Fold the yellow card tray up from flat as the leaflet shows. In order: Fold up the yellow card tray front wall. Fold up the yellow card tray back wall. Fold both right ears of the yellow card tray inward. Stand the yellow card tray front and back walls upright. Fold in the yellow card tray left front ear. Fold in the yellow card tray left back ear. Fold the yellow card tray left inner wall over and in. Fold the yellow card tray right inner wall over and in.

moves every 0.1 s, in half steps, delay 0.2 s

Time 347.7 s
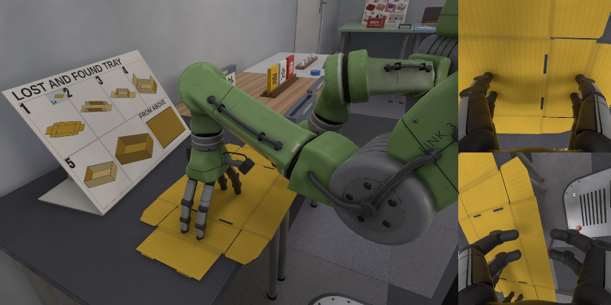C530 R532592378478594527571534439044t518470631i518530631m482530631r482470631e609538401 L486599363499600500452500412126t518575646i518425646m482425646r482574647e540548309

hold
L504514493498498498500m500505502
Li500506502
Lt501497501
R498500500
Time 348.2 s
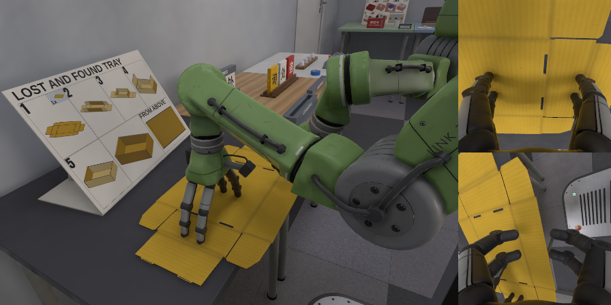C530 R532592377478594527572534439044t518470631i518530631m482530631r482470631e609538401 L486599362499600500452500412126t518575646i518425647m482425646r482574646e541548308

Lt501496501
Li500507502
hold
Lm500506501
R498510500504500503500 L505516495t500496502
R496532501508500510500 L504520499496498501500m500506502
R494548501508500510500 L504526501494498501500i500507503
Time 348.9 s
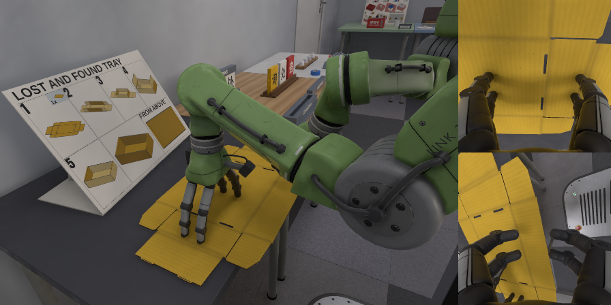C530 R531592377478594527571534439044t518470631i518530631m482530631r482470631e609538401 L486599362499600500452500412126t519575646i518425646m482425646r482574646e541548308

R494550501 L502536498491498502500t500495502
R491540506 L502540498i500507503r500498501
R483526513
R476512516 L503540496489498502500r500497501
R474502517 Lt500493502i500507503
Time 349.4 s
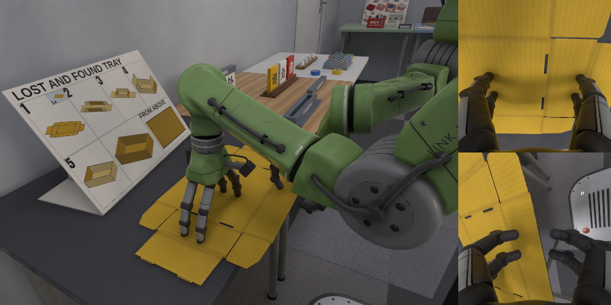C530 R530602377473591532569541441044t518470631i518530631m482530631r482470631e609540401 L486599362499600500452500412126t519575646i518426646m482426646r482575646e540548309

R479494514 L503540496t500493503
R486488509498502498500
R491482506495506495500 Lt500492503m500504502r500496502
R493476507493508493500 Lt499492503
R491474506491508492500 Lr500495502
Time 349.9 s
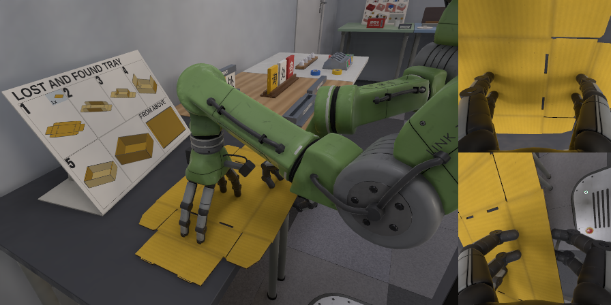C530 R526603380474591531569540440045t518470631i518531631m482530631r482470631e608541399 L486599362499600500452500412126t519576646i518426646m482427646r482575646e540548309

R486472509491508492500i500498499 Li500507504
R480468510495504493500i500497499m500496499 Lt499491503
R474468509501496496500m500495498 Lm500504502
R469472510502490500500i500496499m500493498 Lr500495502
R463474511501486504500m500492497 Lt499491503
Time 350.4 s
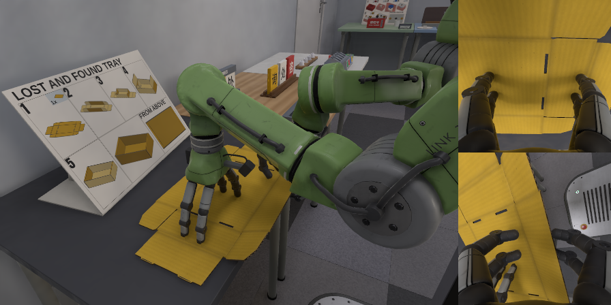C530 R524595382482594527568532435046t518470631i518532631m482534632r482470631e604540395 L486599362499600500452500412126t519575646i518426647m482426647r482575646e540548310

R460480515501484506500 Li500508502
R460486518503488507500m500491497
R460490518505492507500m500491497
R462496519505496507500 Lt499490503
R462502519505500507500i500501500m500491498
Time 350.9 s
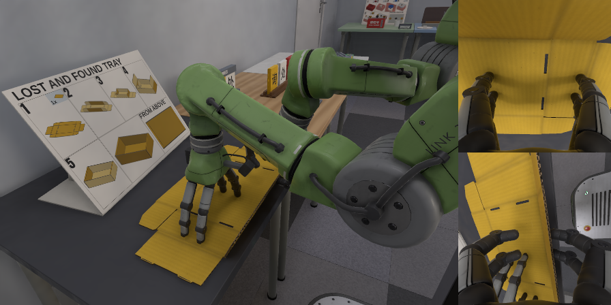C530 R517590384475593527574536444043t518470631i518529630m482533631r482470631e603540394 L486599362499600500452500412126t519575646i518425647m482426647r482575646e540548310

R464508517505502507500m500491498 Lr500495502
R468510516 Li500509503
R475510513m500491498
R482510511 Lt499489504
hold
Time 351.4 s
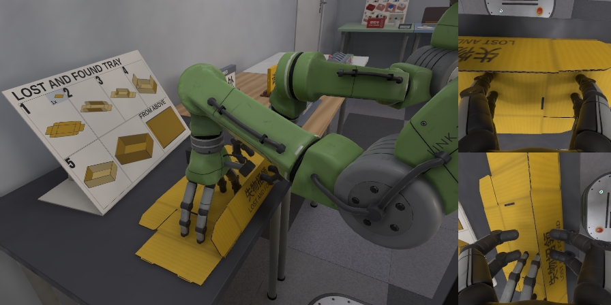C530 R509590388470591530573542447043t518470631i518529630m482530630r482470631e599542392 L486599362499600500452500412126t519575646i518425646m482426647r482574646e540548309

R504498501498498500500i500501500m500496500 Li500510504
R522488490493496495500m500497501 Lt498489504r500494502
R536484483489492492500m500499502 L502534498492498500500
R541488480486488489500m500501502 L502522498494498499500
R541492478485488485500 L502518498496500499500t499488504i500510504
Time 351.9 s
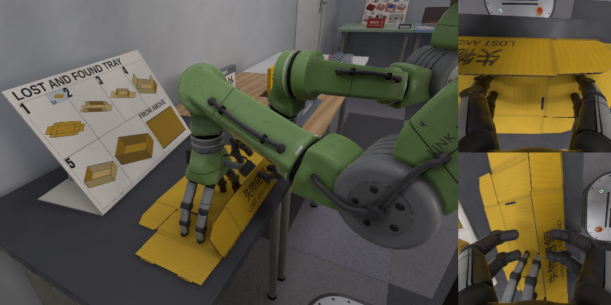C530 R510590387470591528575540447044t518470631i518530630m482525629r482470631e600541393 L486599362499600500452499412126t519575646i518425646m482426647r482574646e540548309

R537488477485488485500m500502501 L502516498
R516474489487492485500m500502500 Lm500505501
R477454514489500485500m500503500
R440452535489506485500m500503500 Lm500504501
R415468546491508486500 Lr500496502
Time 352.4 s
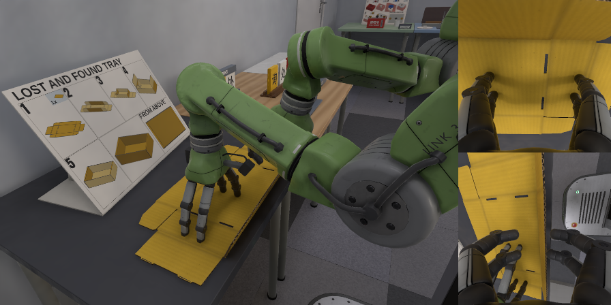C530 R520585382479597513583525451044t518470631i518530630m482527631r482470631e605538394 L486599362499600500452499412126t518573647i518426647m482426647r482573647e540548309

R404486554491508486500 Lt500491502r500497502
R402498560491508486500
R404506562490508488500e381484515 Lt500492502
R404510560490508488500e383484524 Lr500498501e503506496
R407516557492510488500 Lt501494502
